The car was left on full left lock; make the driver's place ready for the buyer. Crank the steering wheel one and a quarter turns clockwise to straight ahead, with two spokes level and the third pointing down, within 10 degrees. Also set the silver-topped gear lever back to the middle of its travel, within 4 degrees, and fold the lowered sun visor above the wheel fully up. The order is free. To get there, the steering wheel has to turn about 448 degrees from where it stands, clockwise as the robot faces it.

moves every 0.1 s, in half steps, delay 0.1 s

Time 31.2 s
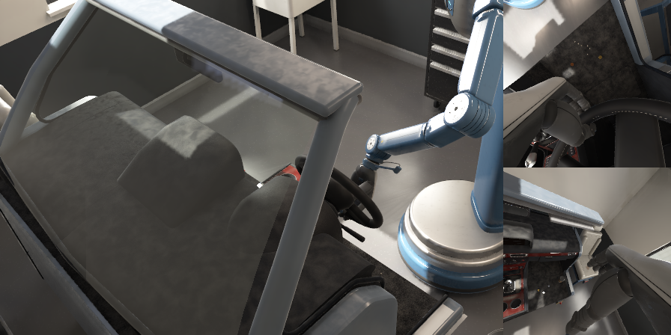C541 R479686758500600500400500506137t521485675i530648677m506649678r482650673l460647646e569677840 L529889611426521437484402486017t521452675i530413677m506413677r482414672l461412655e624772593

L576460411443524451500
L563450417448522455500t502476492i499516495m500507497
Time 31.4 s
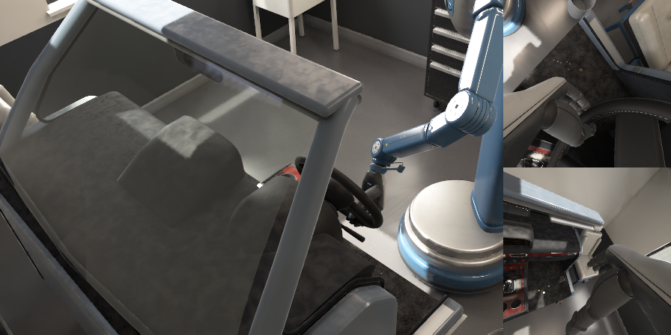C541 R479686758500600500400500506137t521485675i530648677m506649678r482650673l460647646e569677840 L537888602423522440467406508017t521451675i530413677m506413677r482414672l461412655e624769590

L552444428453520461500
L537448446462514469500
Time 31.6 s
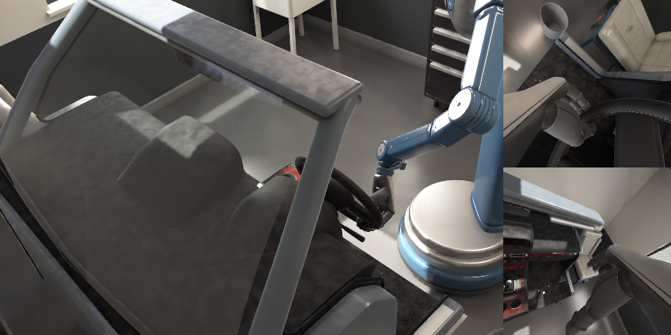C541 R479686758500600500400500506137t521485675i530648677m506649678r482650673l460647646e569677840 L543884593421524443454416528017t521451675i530413677m506412677r482413673l461412655e625765588

L526458465472508479500
L516474485483504487500
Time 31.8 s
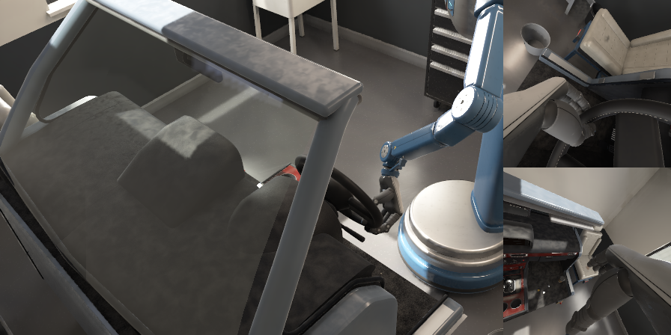C541 R480686758500600500400500506137t521485675i530648677m506649678r482650673l460647646e569677840 L546880587421525445448425540018t521452675i530413677m505412677r482413673l461412655e626761586

L511486498
L509492503497498501500t503475491i499517494m501509496l500502500
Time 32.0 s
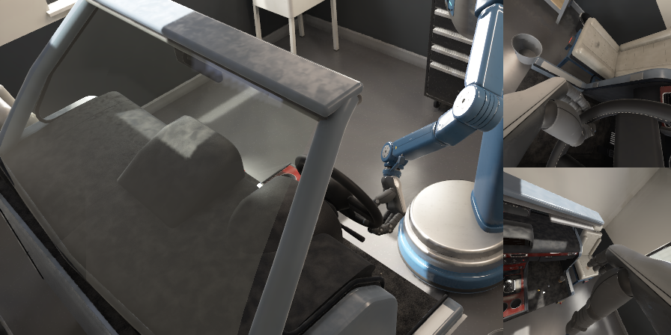C541 R480686758500600500400500506137t521485675i530648677m506649678r482650673l460647646e569677840 L547877584421527445444433548018t521452675i530413677m505413677r482413673l461412655e626760585

hold
hold
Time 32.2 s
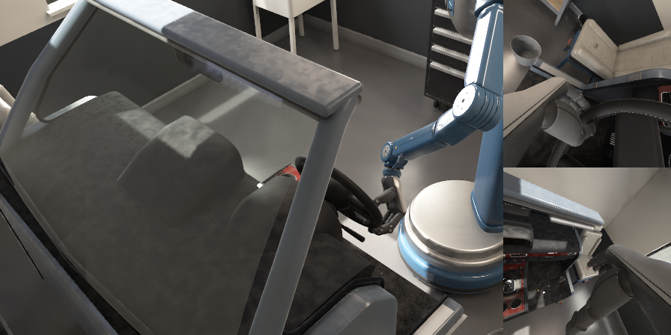C541 R479686759500600500400500506137t521485675i530648677m506649678r482650673l460647646e569677840 L547877583421526445444433549017t521451675i529413677m505413677r482413672l461413655e626761585

L511492506t503481494i500513496m500507498r500504499
L512490507t501493498i500505499m500502499r500501500
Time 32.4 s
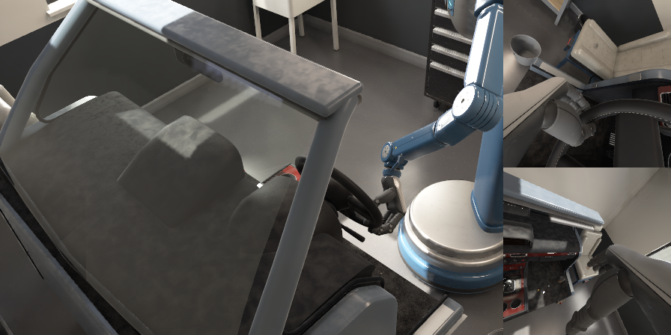C541 R479686758500600500400500506137t521485675i530648677m506649678r482650673l460647646e569677840 L547877583421526445444433549017t521452675i529413677m506413677r482413672l461414655e626761586

L514490509t500501500i500499500m500499500r500499500l500499500
Ll500498500
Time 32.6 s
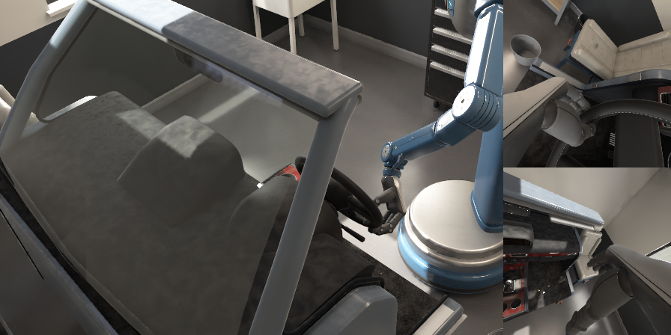C541 R479686758500600500400500506137t521485675i530648677m506649678r482650673l460647646e569677840 L547877583421526444444433549018t521452675i529413678m505413677r482413673l461414655e626761585

L514492509i500500499m500500499r500500499
L514492509t500500499i500501499m500500499r500500499l500498500
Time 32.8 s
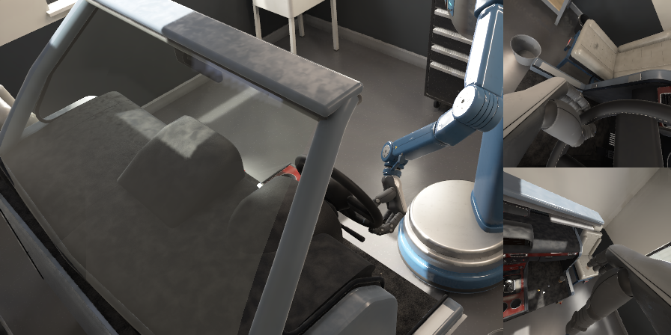C541 R479686758500600500400500506137t521485675i530648677m506649678r482650673l460647646e569677840 L548876584421526444444433549023t520454676i529410678m505410678r482411673l461413655e627761585

R505498504 L513492511t501501499i500499499m500499499r500498499l500496500
L516492514t501506499i500496499m500495499r501494499l500491500
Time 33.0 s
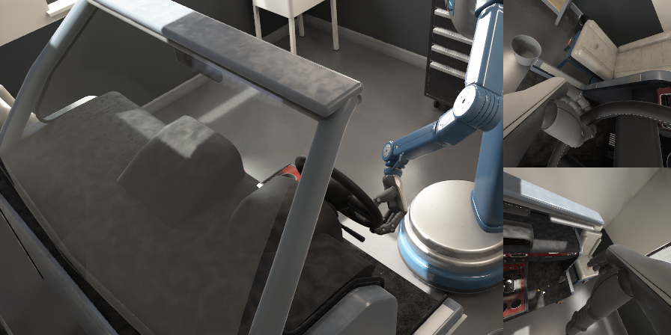C541 R480686759500600500400500506137t521485675i530648677m506649678r482650673l460647646e569677840 L549876584421526444444433549026t520456676i529409678m505409678r482410673l461412655e627760585

L528488523t501511500i500491499m500490499r501492499l501488500
L544482531t501516501i500487500m501486500r501486500l500487500
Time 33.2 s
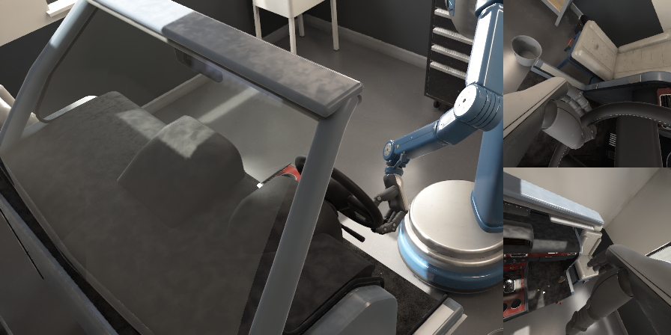C541 R480686759500600500400500506137t521485675i530648677m506649678r482650673l460647646e569677840 L549876585421526444444433549029t520457675i530407678m505407678r482409672l461410655e627760585

L558478540t500514502i500487501m500488501r500487501l500485500
L566472548t500511501i500489501m500490501r500488501l499486500
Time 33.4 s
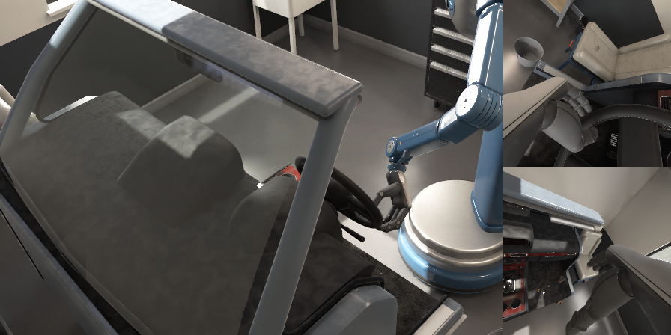C541 R480686759500600500400500506137t521485675i530648677m506649678r482650673l460647646e569677840 L554874588421526444444433548047t521467676i530399677m506398677r483401672l462399655e628760584

L570464554i500495500m500495500r499492500
L569458555r500496500
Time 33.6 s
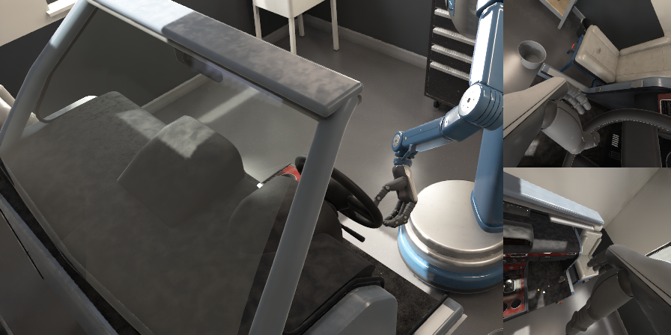C541 R480686759500600500400500506137t521485675i530648677m506649678r482650673l460647646e569677840 L559872591421527444443433548060t521474677i530392678m506392678r483394672l461392656e630759583

L557464547
L539472534
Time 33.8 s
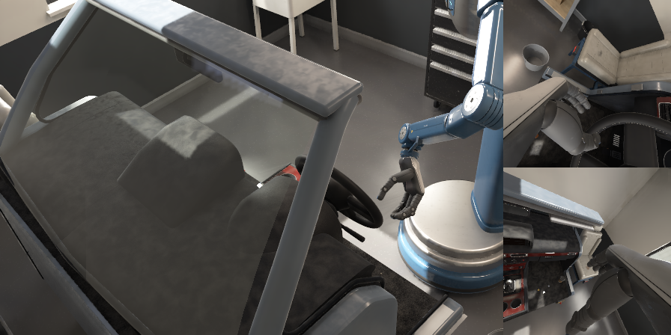C541 R480686758500600500400500506137t521485675i530648677m506649678r482650673l460647646e569677839 L566869597421527445443433548067t521477677i530389678m506389678r482389672l461386655e632758582

L520484516
hold
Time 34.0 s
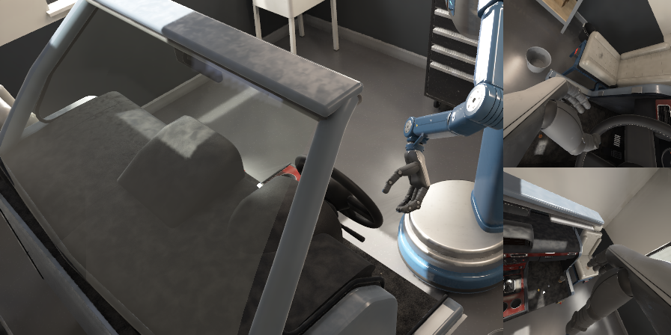C541 R480686759500600500400500506137t521485675i530648677m506649678r482650673l460647646e569677839 L572865602421527445443433548068t521478677i530389678m506389677r483388673l461386655e633758582

L501498503
hold
